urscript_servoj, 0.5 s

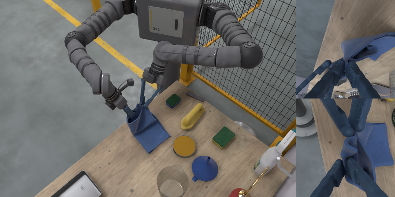R joints 87 23 -80 77 -110 106 -131, 575 -24 117, -14 33 -93, 49 84 22, 3. L joints 106 30 -103 126 -145 86 -113, 519 24 144, 59 -19 -78, 22 97 -6, 3. Camera 1100 289 1086, -53 -22 -82, -33 94 -5
servoj([1.5214, 0.3941, -1.3923, 1.3418, -1.9227, 1.8470, -2.2810]) # right
rq_move(248) # right
servoj([1.8575, 0.5246, -1.7969, 2.1997, -2.5323, 1.4933, -1.9670]) # left
rq_move(249) # left

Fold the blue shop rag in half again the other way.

servoj([1.5156, 0.4451, -1.3955, 1.3778, -1.9073, 1.8566, -2.2966]) # right
rq_move(255) # right
servoj([1.8641, 0.4461, -1.7903, 2.1916, -2.5594, 1.5259, -1.9184]) # left
rq_move(243) # left
